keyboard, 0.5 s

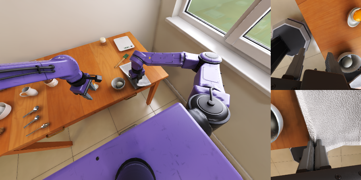R 5 557 373, -4 100 -3, 88 5 48, 6. L -244 447 222, 0 100 0, 13 0 99, 47. Camera 1390, 0 88 48, 100 0 0

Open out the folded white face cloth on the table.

R> d53 r49 w31 k2 q1 j3 x6
